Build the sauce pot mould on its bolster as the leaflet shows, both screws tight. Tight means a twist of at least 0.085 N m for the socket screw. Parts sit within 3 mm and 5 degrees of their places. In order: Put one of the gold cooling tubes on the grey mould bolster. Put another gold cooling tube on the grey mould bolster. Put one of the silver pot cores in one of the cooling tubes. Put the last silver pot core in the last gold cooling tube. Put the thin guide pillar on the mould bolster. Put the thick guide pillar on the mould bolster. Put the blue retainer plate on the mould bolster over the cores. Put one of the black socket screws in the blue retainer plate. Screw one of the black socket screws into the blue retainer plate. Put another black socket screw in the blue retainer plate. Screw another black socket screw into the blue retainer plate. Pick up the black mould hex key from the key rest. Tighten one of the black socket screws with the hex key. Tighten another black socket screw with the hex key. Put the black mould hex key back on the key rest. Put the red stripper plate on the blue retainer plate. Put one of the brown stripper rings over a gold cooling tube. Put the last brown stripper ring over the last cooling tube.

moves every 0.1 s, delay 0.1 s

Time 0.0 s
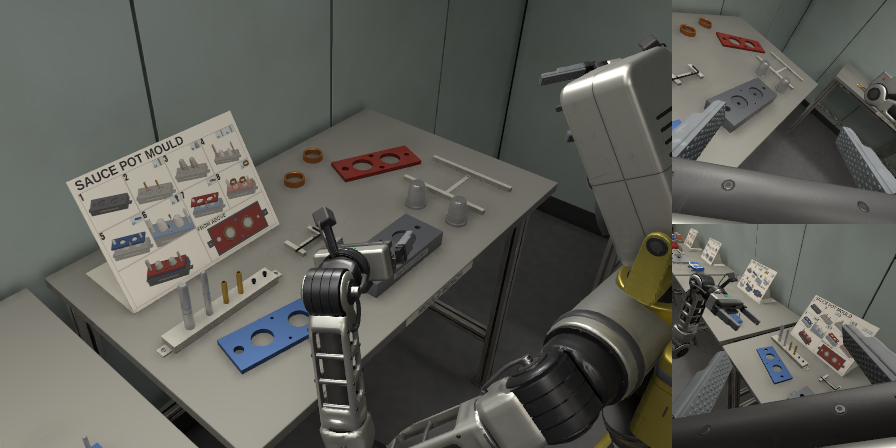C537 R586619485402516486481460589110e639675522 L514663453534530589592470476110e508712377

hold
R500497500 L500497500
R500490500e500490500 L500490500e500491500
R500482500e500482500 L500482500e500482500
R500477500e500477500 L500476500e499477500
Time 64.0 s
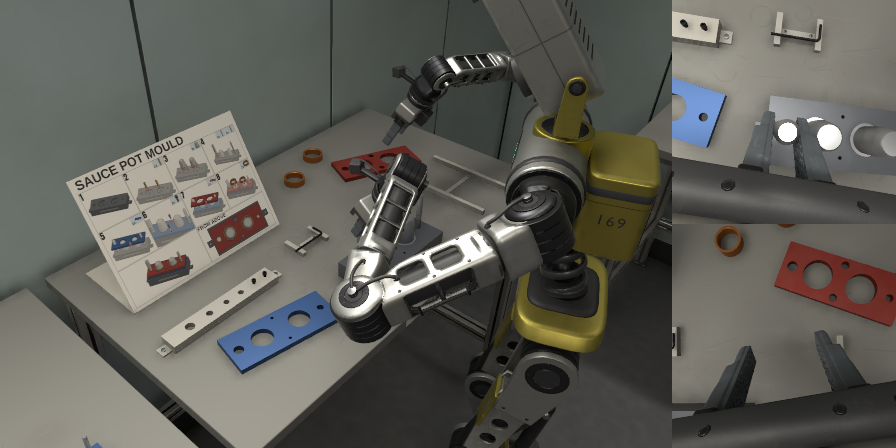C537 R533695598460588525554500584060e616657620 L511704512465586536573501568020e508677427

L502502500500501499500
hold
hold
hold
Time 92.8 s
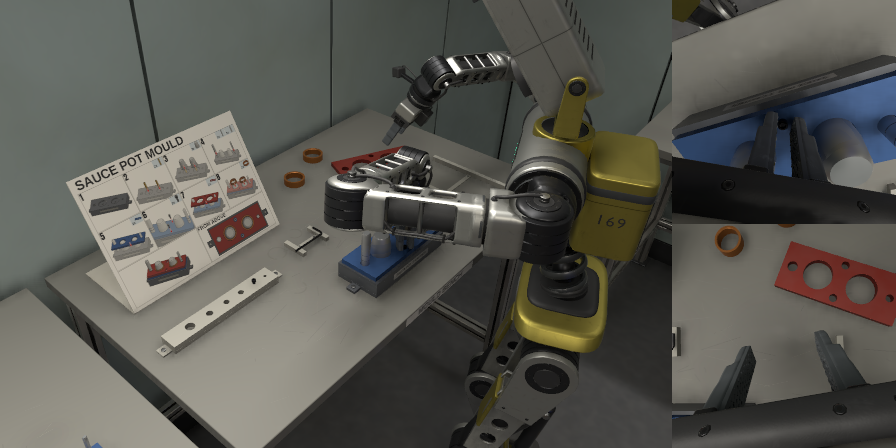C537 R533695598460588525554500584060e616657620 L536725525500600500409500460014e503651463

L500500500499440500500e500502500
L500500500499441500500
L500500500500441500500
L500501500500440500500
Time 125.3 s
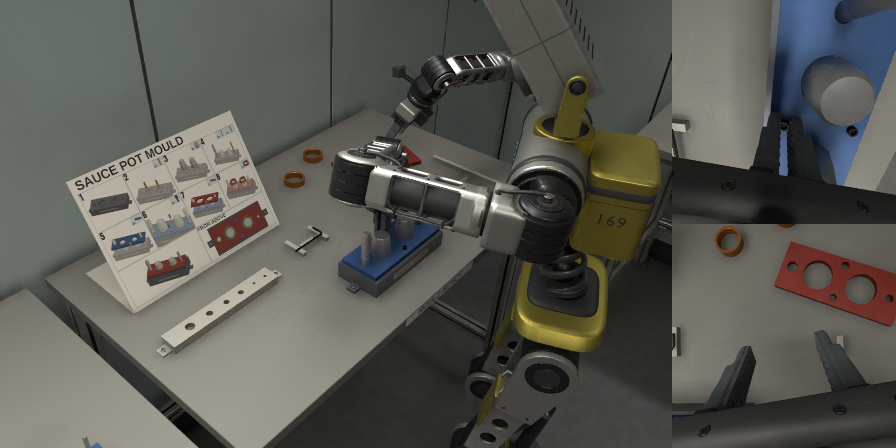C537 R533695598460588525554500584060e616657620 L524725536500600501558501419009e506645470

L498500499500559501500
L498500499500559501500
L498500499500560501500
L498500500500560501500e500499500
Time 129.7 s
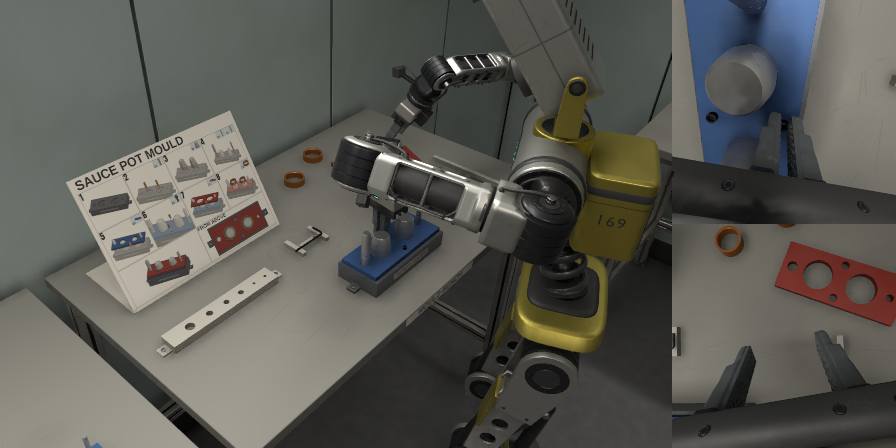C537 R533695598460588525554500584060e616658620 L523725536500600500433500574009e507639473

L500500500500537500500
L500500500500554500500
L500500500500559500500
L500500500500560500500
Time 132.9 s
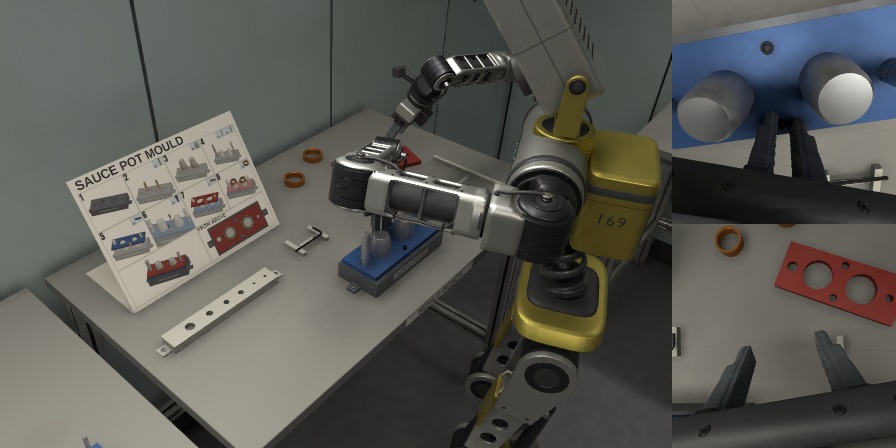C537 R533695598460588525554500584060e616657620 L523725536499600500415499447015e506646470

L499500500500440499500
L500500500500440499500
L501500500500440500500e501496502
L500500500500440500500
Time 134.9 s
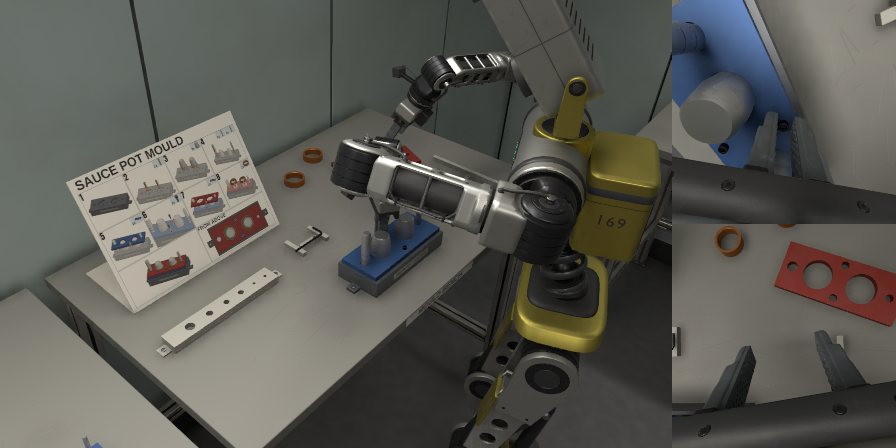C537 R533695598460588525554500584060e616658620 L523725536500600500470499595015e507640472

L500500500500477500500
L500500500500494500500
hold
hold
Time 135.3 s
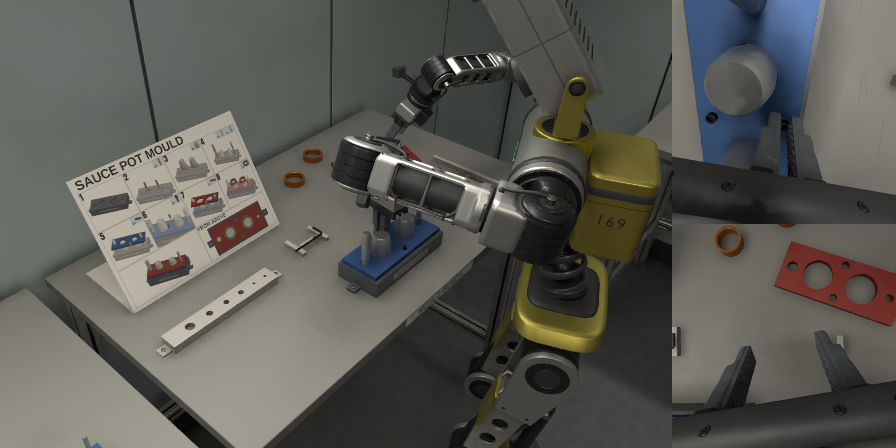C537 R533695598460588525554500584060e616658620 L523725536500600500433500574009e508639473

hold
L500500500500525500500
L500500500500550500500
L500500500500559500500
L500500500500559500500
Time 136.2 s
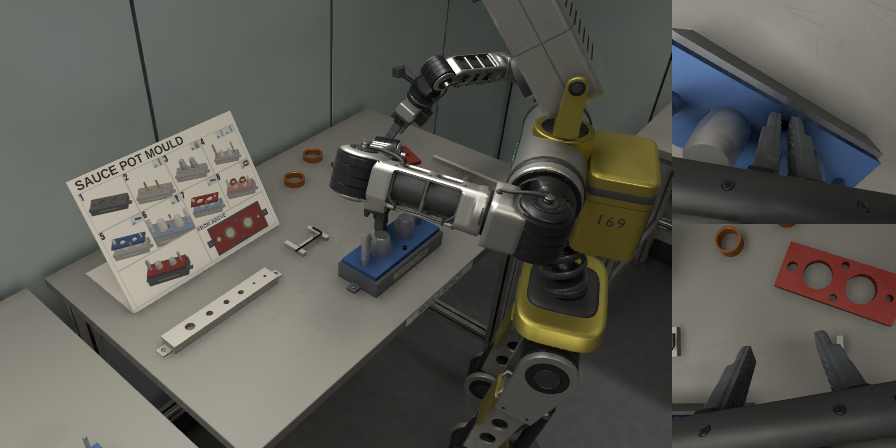C537 R533695598460588525554500584060e616658620 L523725536500600500549500587009e507643471

L500500499500560501500
L500500498500560501500
L499500498499559500500
L499500498499559500500
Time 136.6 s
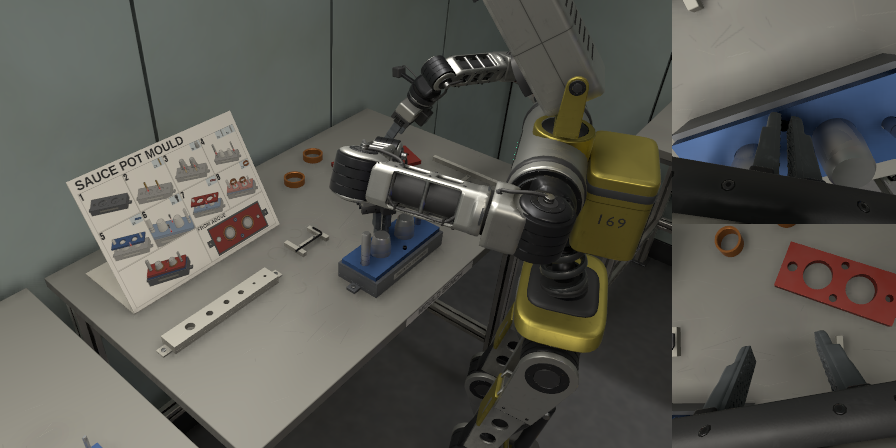C537 R533695598460588525554500584060e616657620 L524725536500600501599500516009e506643471

L499500498499560501500
L498500498500560501500
L498500498499560501500
L498500498499560501500
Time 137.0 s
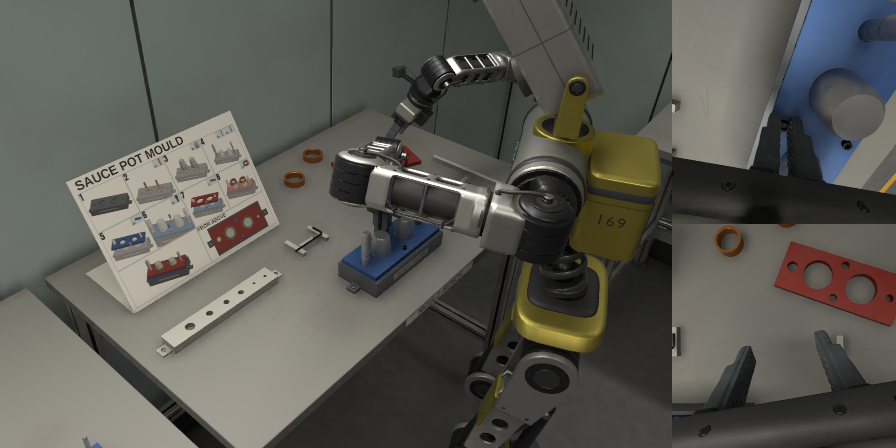C537 R533695598460588525554500584060e616657620 L524725536500600501575500434009e506645471

L498500499500560501500
L498500499500559501500
L497500499500559501500
L497500499500560501500e500498500
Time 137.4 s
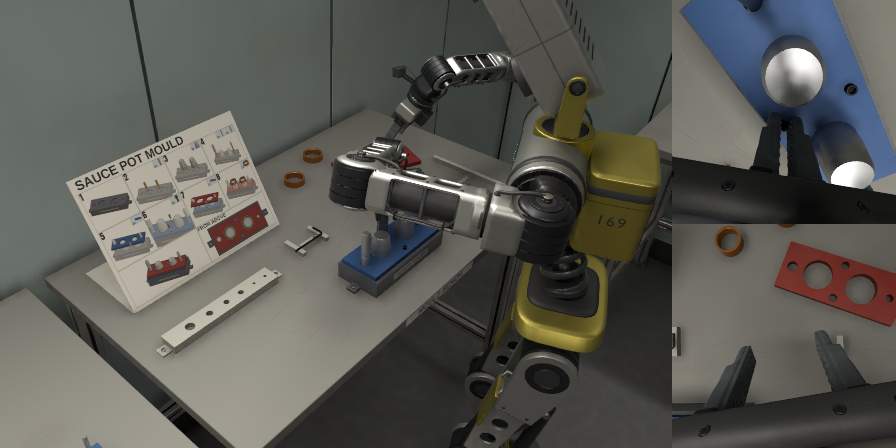C537 R533695598460588525554500584060e616657620 L524725536500600501496501400009e506646470

L497500500500560501500
L498500500500560501500
L498500500500559501500
L498500500500555501510
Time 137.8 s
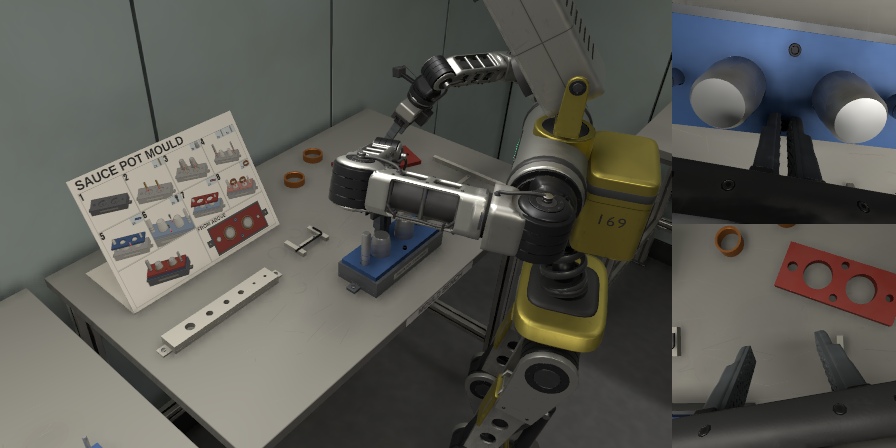C537 R533695598460588525554500584060e616657620 L524725536501600501419501441009e506646470

L498500501500535501506
L499500501500509501500
L500500500500478500500
L501500500500453500500
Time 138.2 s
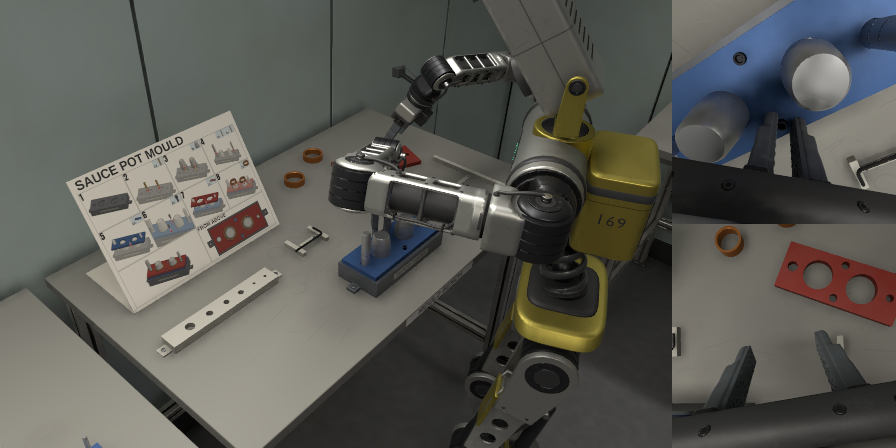C537 R533695598460588525554500584060e616657620 L523725536500600500401500488015e506647470

L500500500500442500500e501496502
L500500500500440500500
L500499500500440500500
L500499500500440500500
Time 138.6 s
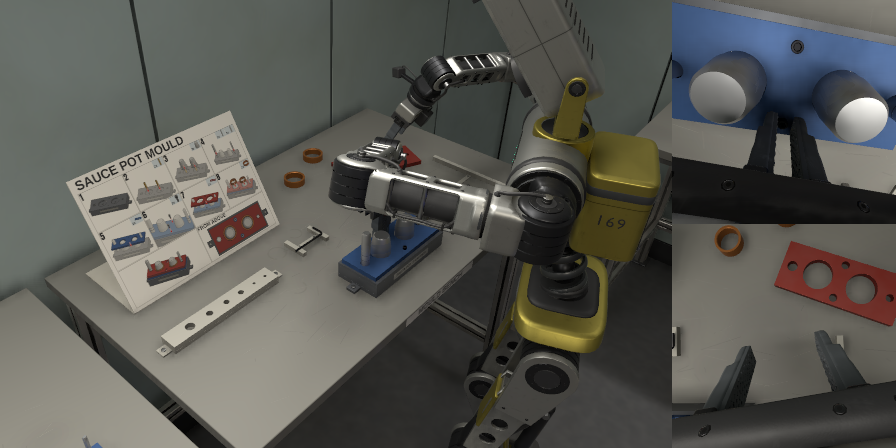C537 R533695598460588525554500584060e616658620 L523725536500600500438500422015e506646470

L500500500501440500500
L500500500501440500500
L500500500500440500500
L500500500500440499500e501495502
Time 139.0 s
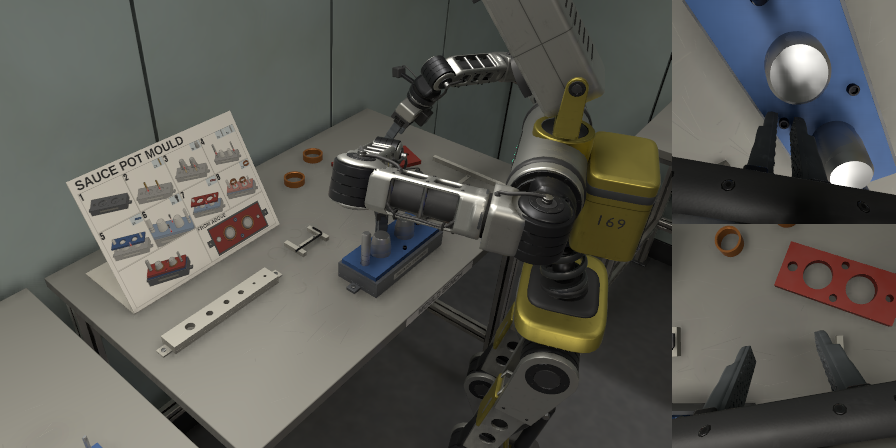C537 R533695598460588525554500584060e616658620 L523725536499600500522501402015e506645470

L500500500500441500500
L500500500500441500500
L500501500500440500500
L499500500501440500500
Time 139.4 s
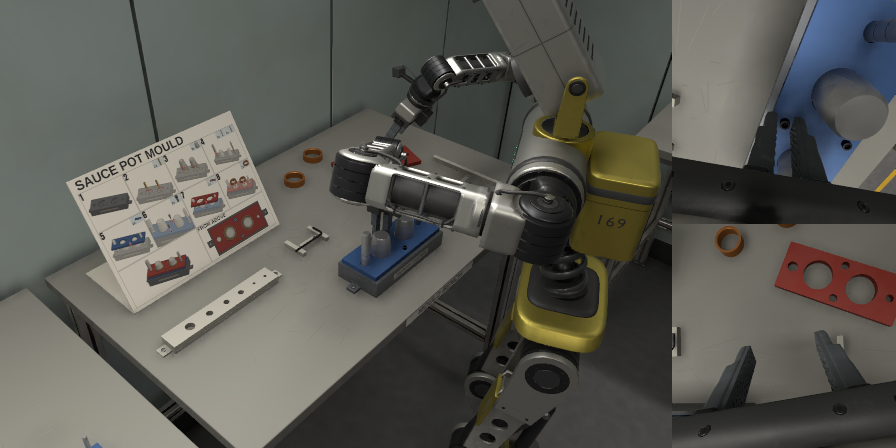C537 R533695598460588525554500584060e616658620 L524725536500600500589500455015e506644471

L500500500501440500500
L500500499500440500500
L500500500500440500500
L500500500500440500500
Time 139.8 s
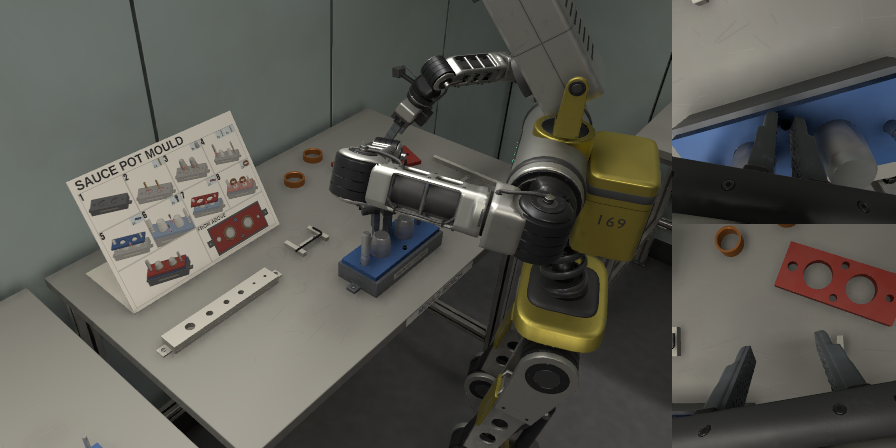C537 R533695598460588525554500584060e616658620 L523725536500600500591500542015e506643471

L500500500501440500500e501494501
L500500500501440500500
L501500500500441499500
L501500500500441499500
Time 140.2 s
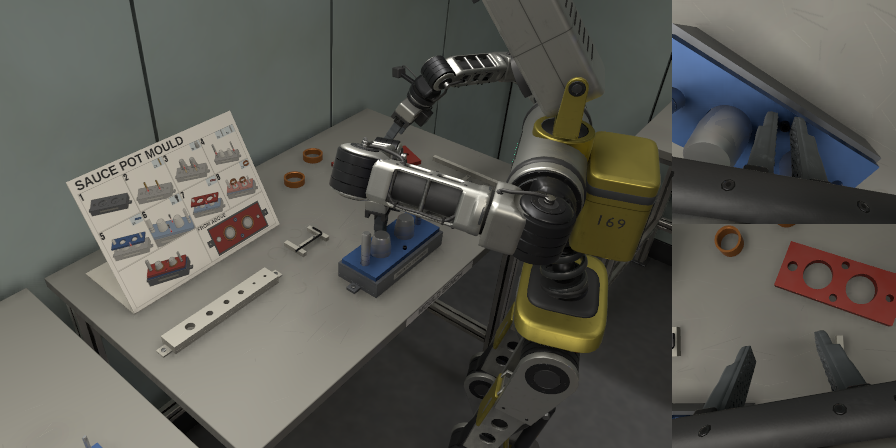C537 R533695598460588525554500584060e616658620 L523725536499600501524499597015e507642471

L500499500500440500500
L500499500500444500486
L500500500500465500500
L500501500500487500500
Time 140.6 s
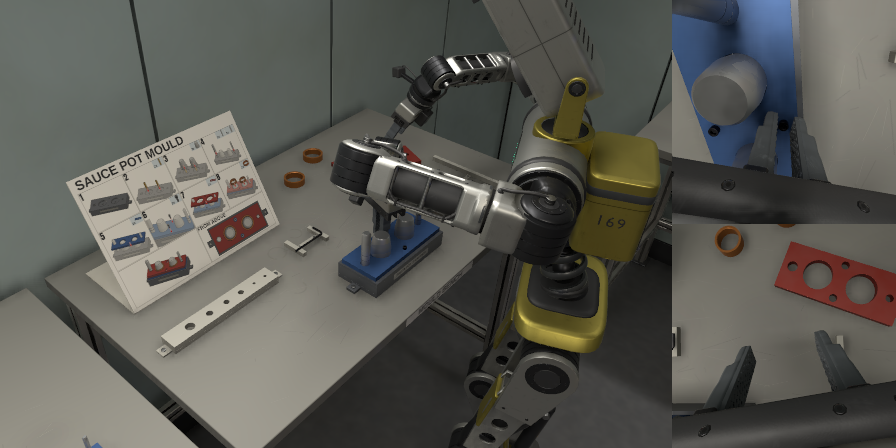C537 R533695598460588525554500584060e616658620 L523725536499600501442499581010e507640472

hold
L500501500500504500500
L500501500500525500500
L500501500500547500500
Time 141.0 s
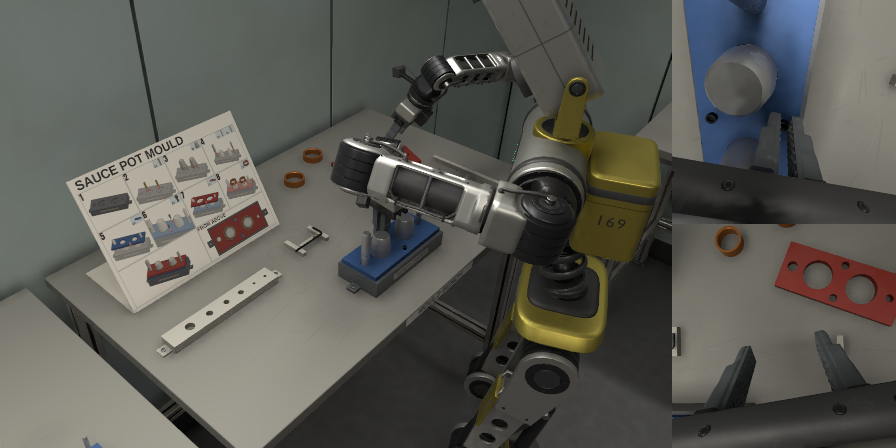C537 R533695598460588525554500584060e616658620 L523725536499600501434499576009e507640472

L500501500500558500500e500502501
L500501500500560500500
L500501500499560500500
L500501499499560500500
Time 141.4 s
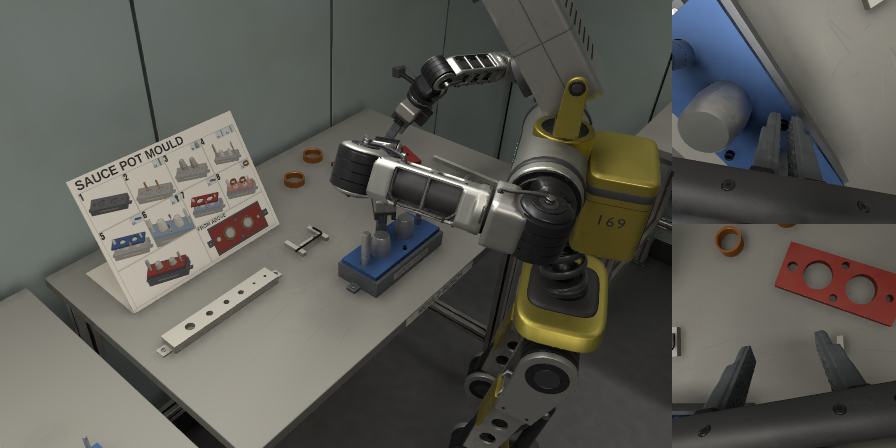C537 R533695598460588525554500584060e616658620 L523725536500600501507499600009e507641472

L500501499500560501500
L500501499500560501500
L500501499499560500500
L500500498499560500500
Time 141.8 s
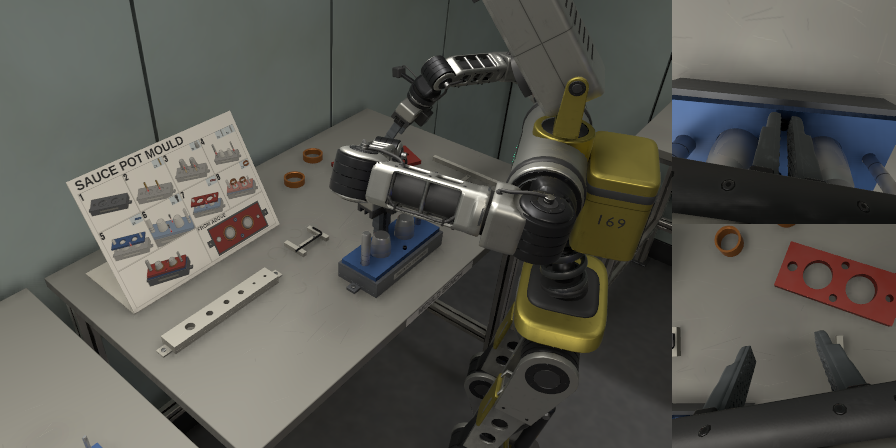C537 R533695598460588525554500584060e616658620 L524725536499600501582500557009e506643471

L499500498500559500500
L499500498500559500500
L499500498499560501500e500500500
L498500498499560501500
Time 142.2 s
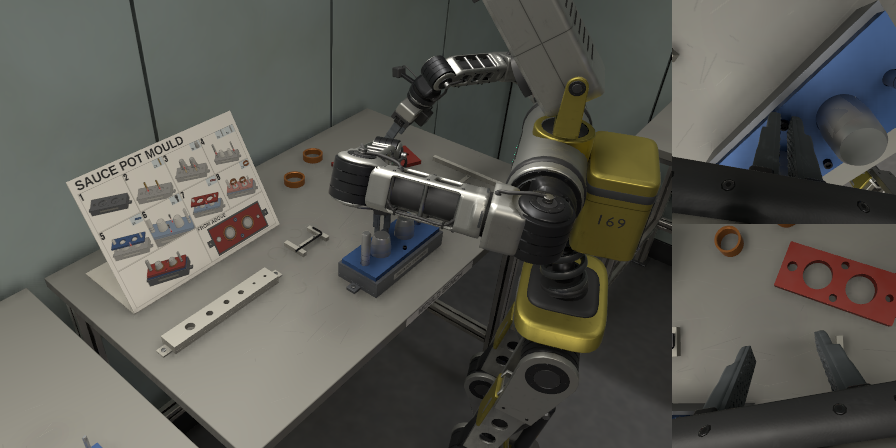C537 R533695598460588525554500584060e616658620 L524725536500600501596500473009e506645470

L498500498499560501500
L498500498500559501500
L498500499500559501500
L498500499499560501500
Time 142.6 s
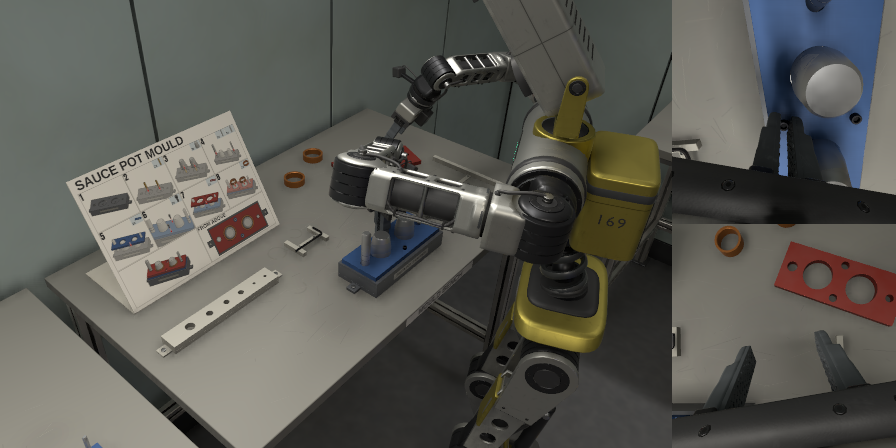C537 R533695598460588525554500584060e616658620 L524725536500600501539501408009e506646470

L497500499499560501500
L497500499500560501500e500498500
L497500500500559501500
L498500500500559501500
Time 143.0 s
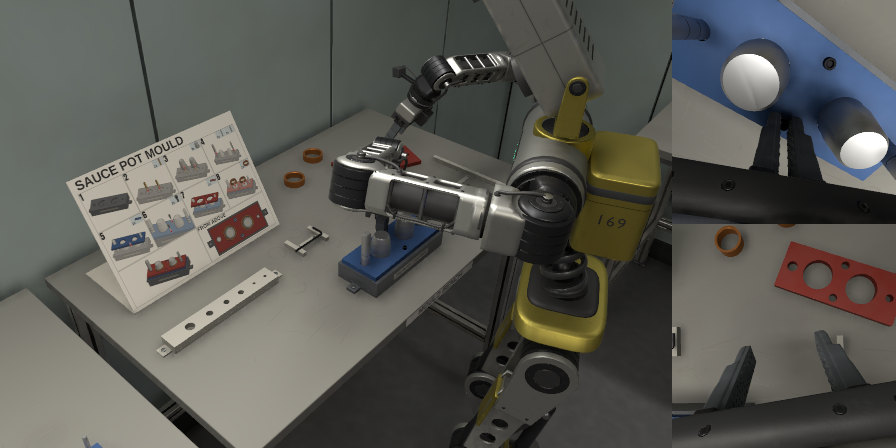C537 R533695598460588525554500584060e616657620 L524725536500600501453501412009e506646470

L498500500500560501500
L498500500500556501511
L499500500500535501500
L500500500500513500500
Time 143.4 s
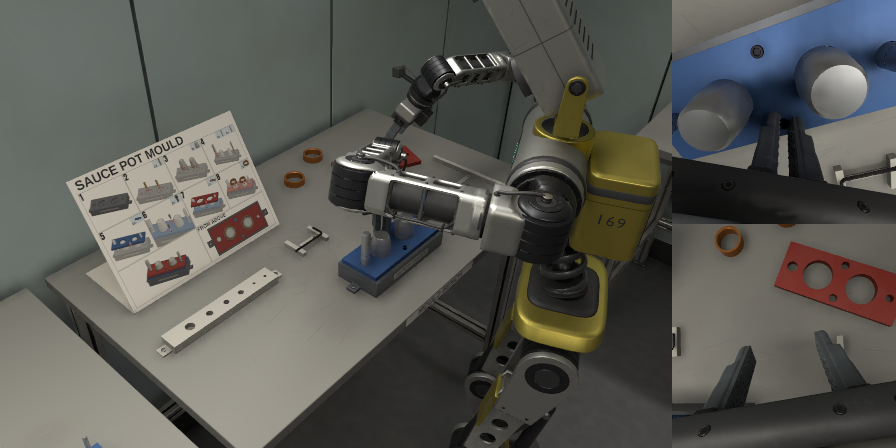C537 R533695598460588525554500584060e616657620 L523725536500600501402500479020e506647470

hold
hold
hold
R493505493499496501497 L500490500500496501500
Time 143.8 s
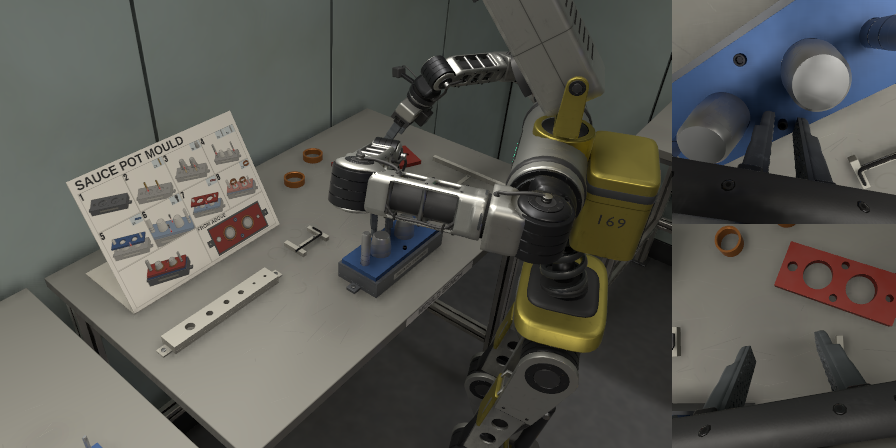C537 R533695598460588525554500584060e616657620 L523725536500600501400500490020e506647470

R485511485498491501500 L499481500500490501500
R477517475496483502494 L498475497501480502500
R470521468495477503487e483510498 L496473494501470503500
R466523464494472506500 L494473491502465503500
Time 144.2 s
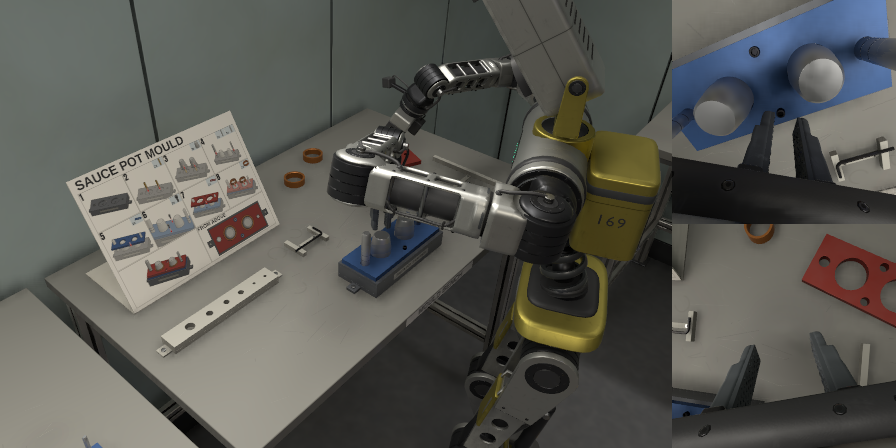C537 R525701590455588514537505593044e612661620 L523717535497600501405498469020e505643468

R466523463494469508494 L493476488502464503500e499479488
R467522463495467510500 L492480485502464503500e499479485
R468521464495467512493 L491482483503464503500
R468521464495469515500 L489484481504464503500
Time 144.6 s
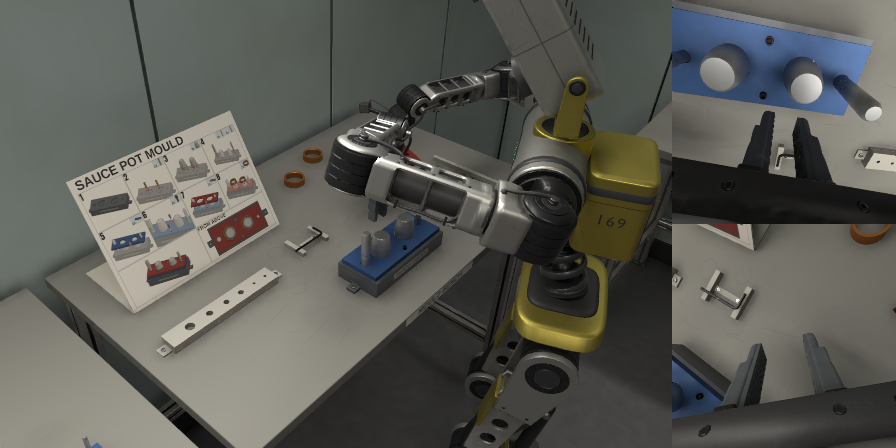C537 R511710574445582483491514599031e605667618 L520707530492600502435496424020e505634463

R468520465495470517494 L489484480504464503500
R468520464496471518500 L488486478505464503500
R468520464496473520494 L487487477505464503500
R468521465497476519500 L487489476506465503500
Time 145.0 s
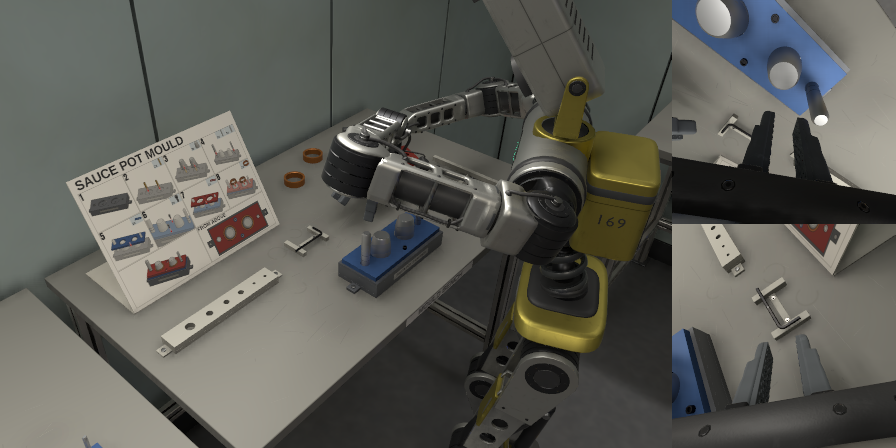C537 R497719558442566453447513584019e597676614 L515700521486599503483500401020e504628453

R470519469497481517497 L488490477506465503500
R477514476498487513500 L488492478507464502500e503490477
R486510484499493508500 L489493479507464502500
R493504492499497504500 L489493479508465503500
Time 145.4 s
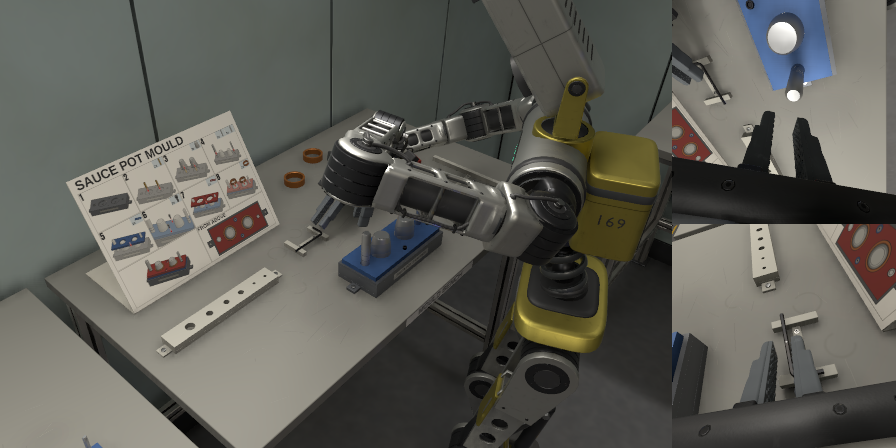C537 R486727547443551436426501567016e586688604 L509696511480598503535510407020e505623442

L489494479508465503500
R500500500 L489495479509465502500
L488496479509465502500
L488496478510465502500
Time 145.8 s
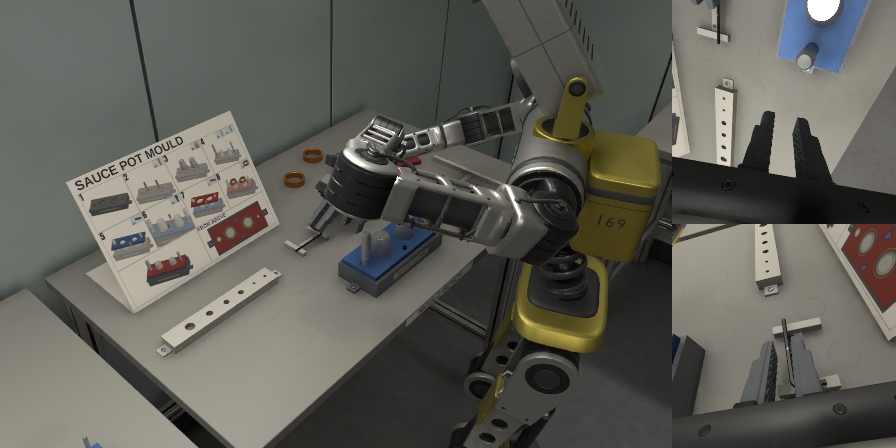C537 R485727545443549435425500566016e585690601 L505694502474597504576523439020e506622432

L488497478511466503500e506499475
L488497478511466503500e507499476
L488498478511466502500e507502476
L488499477512466502500
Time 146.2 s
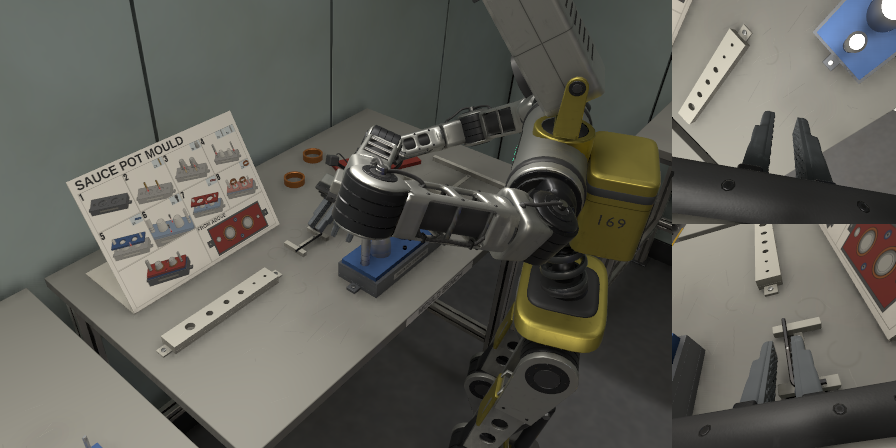C537 R485727545443549435425500566016e585690601 L499692492468595505594532488020e508622421

L487499475512466502500
L486500474513466502500
L486501475514466502500
L486502474514467502500
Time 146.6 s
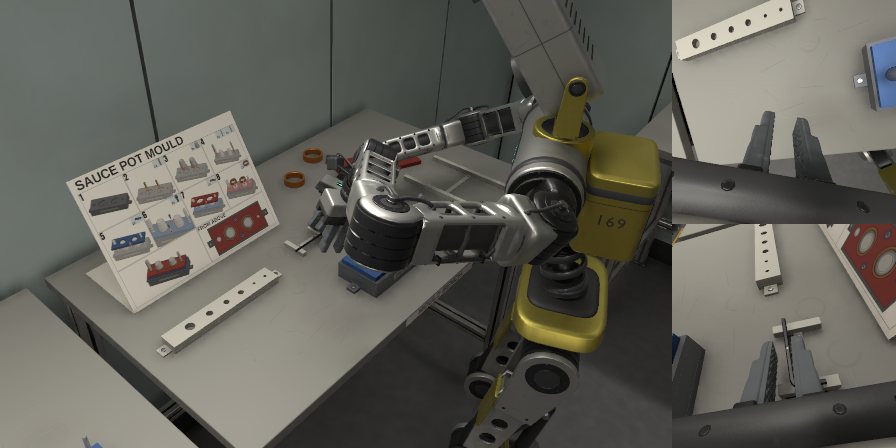C537 R485727545443550435425500566016e585690601 L494692481463593506585531542020e512626409

L486502472514467501500e515511471
L485503470515467501500e518512471
L484504469515468502500
L484505468515469502500
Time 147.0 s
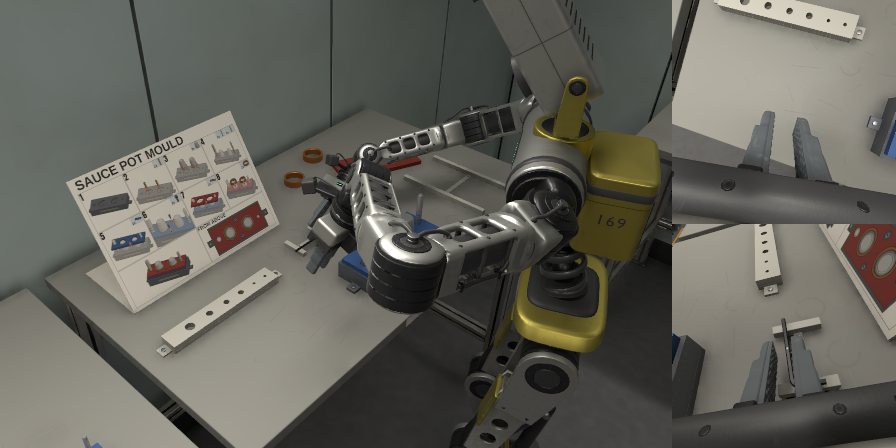C537 R485727545443549435425500566016e585690601 L487693469458591507553519583020e519631396

L484505469514471501500
L486503474511477501500
L490502482508485501500
L495501491504493501500
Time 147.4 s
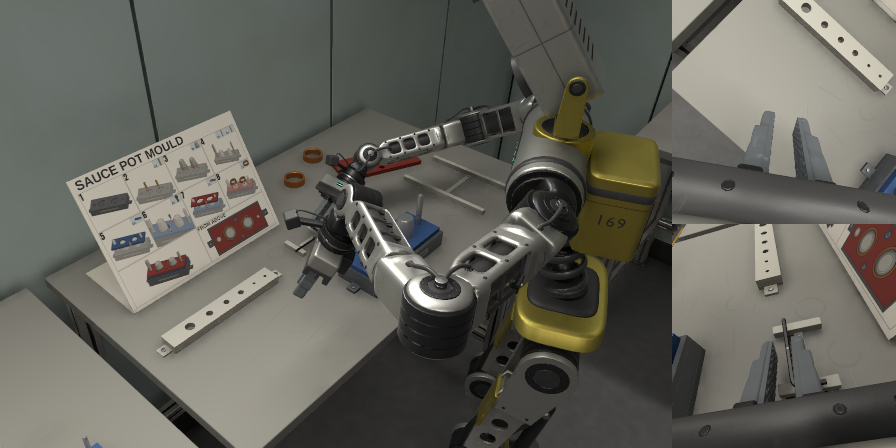C537 R485727545443550435425500566016e585690601 L481695457454588507518502598020e528639385

hold
L500500500
hold
R500501500
R500508500501500500500
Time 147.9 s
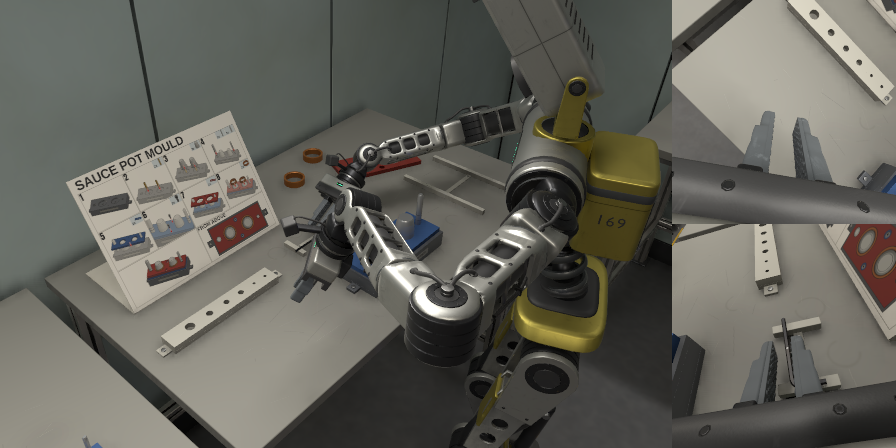C537 R485727545443550435425500566016e585690601 L480695455453588507514500599020e530640384

R500516500
R500519500
R499516501
R500509500
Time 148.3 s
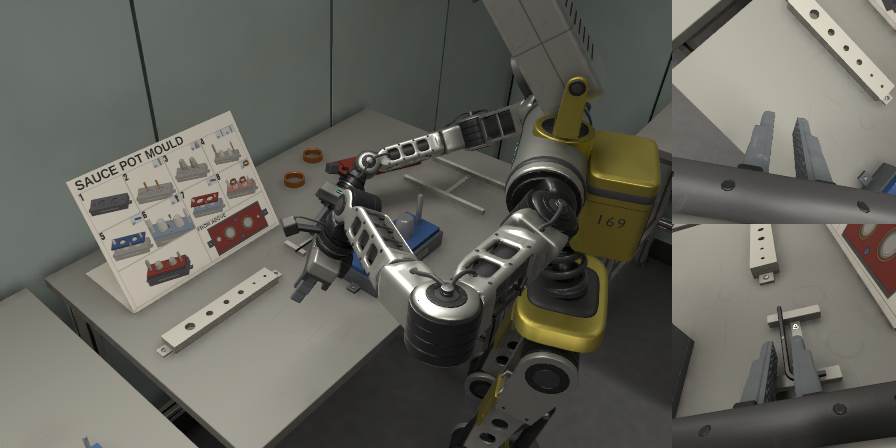C537 R485734545443550435425500566016e585692599 L480695455453588507514500599020e530640384

hold
hold
R500500500500500500484
hold
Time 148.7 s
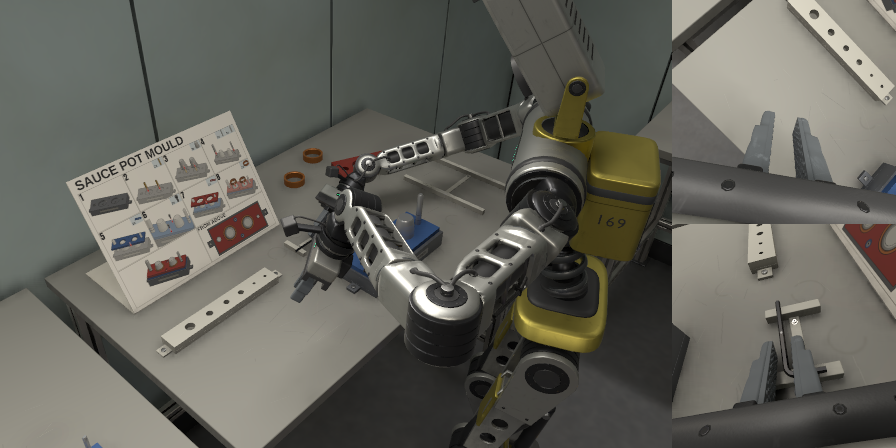C537 R485735545443550435425500566016e585693598 L480695455453588507514500599020e529640384

hold
hold
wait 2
R501494500501500496500
R503488500502501490500
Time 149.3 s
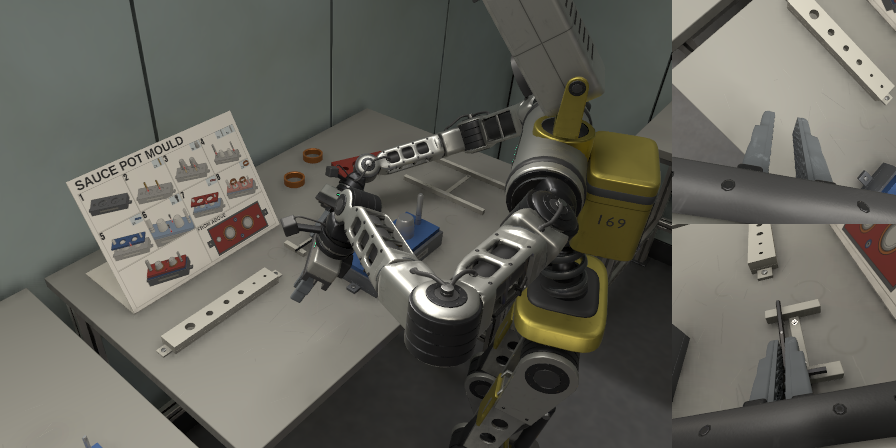C537 R485735545443550435425500566005e585693598 L480695455453588507514500599020e529640384

R509483498503502479500
R517483495505504470500
R523480494507506465500
R529476492509508464500
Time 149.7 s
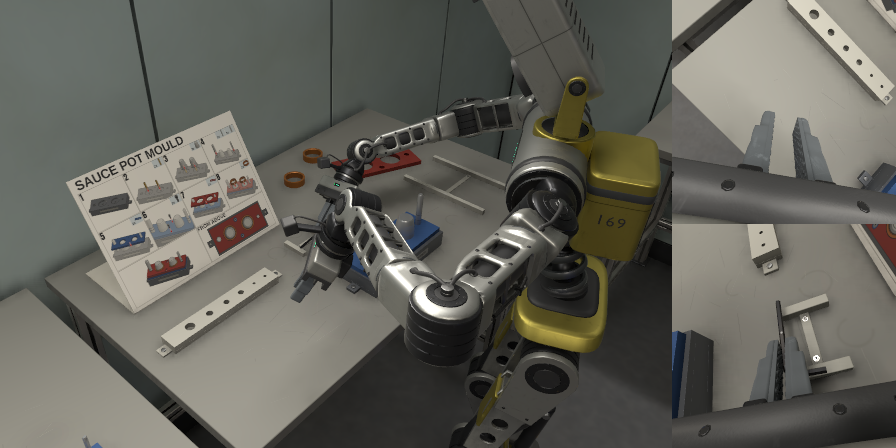C537 R489729544457567440430517569005e579683603 L480695455453588507514500599020e529640384

R534471490511509465500
R538468488513510466500
R539467488516510467500
R539468489518511468500
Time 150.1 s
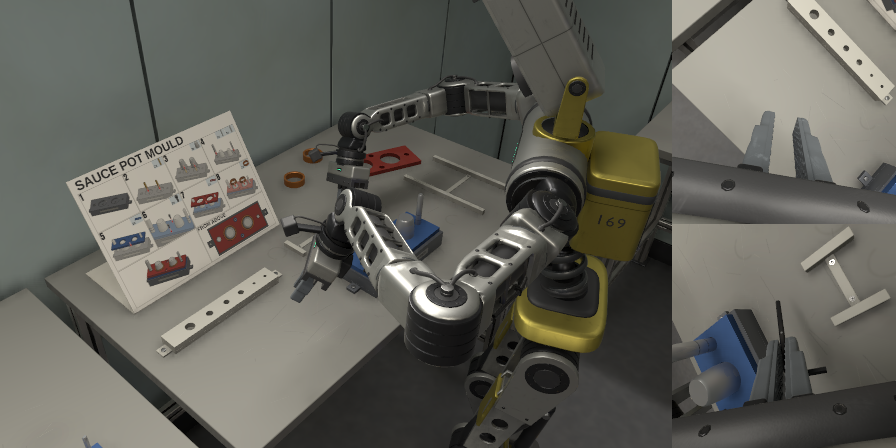C537 R503717540491589456454536581005e569668603 L480695455453588507514500599020e529640384

R536471490519512470500
R532475491521512472500
R526482494522511473500e472475471
R520488496522510476500e474469470
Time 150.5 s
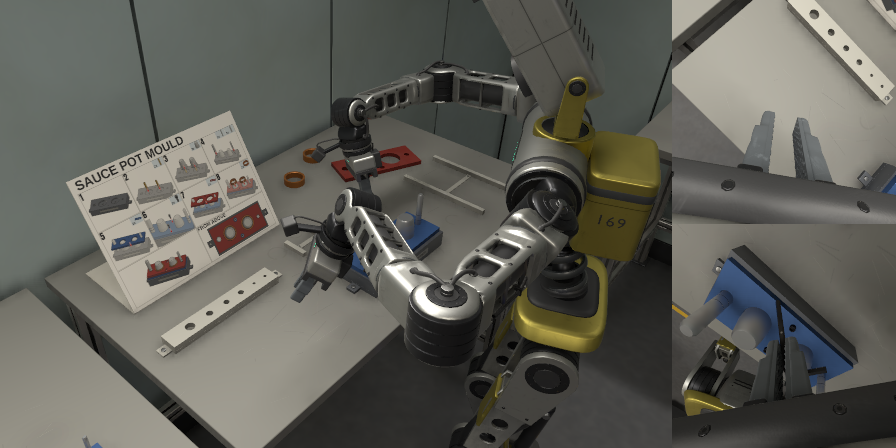C537 R518705537526595481484523596005e557657595 L480695455453588507514500599020e529640384

R512497498517507483500e482474475 Le500498501
R506504499510504491500e489485483
R502504500504502496500e495494492
Re499500498
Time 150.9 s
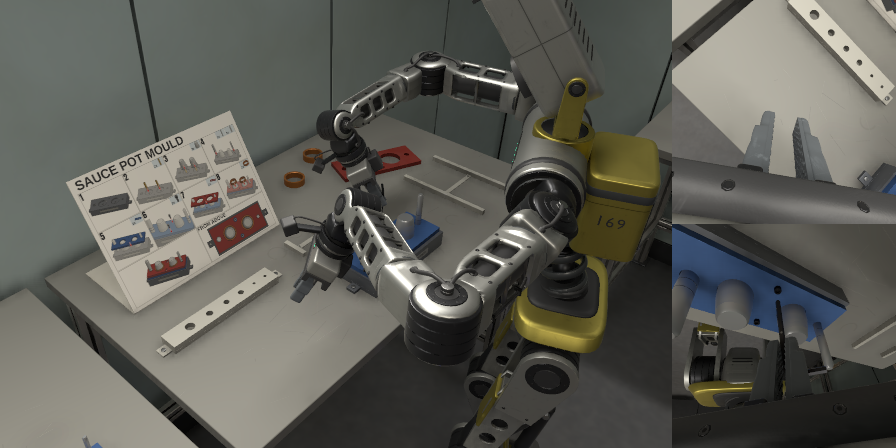C537 R524703536549587501498500600005e549647585 L480695455453588507514500599020e530639384

hold
hold
R500504500499496500500
R501508500499494499500
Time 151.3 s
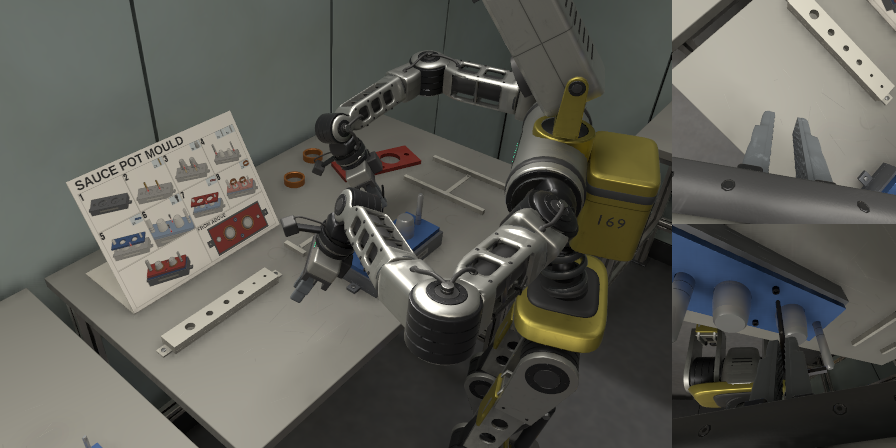C537 R524704536550587501499500600005e549647584 L480695455453588507514500599020e530639384

R501510500499495499500
R500509500
R500508500500500500500
R500506500
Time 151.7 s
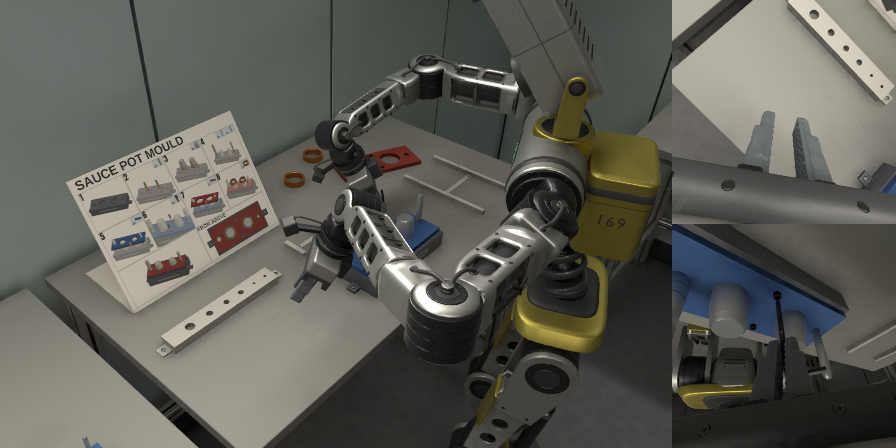C537 R524707536551586503492501600005e549649583 L480695455453588507514500599020e530639384

R500504500500502500500
R500502500500505500500
R500501500500509500500
R500501500500512500500
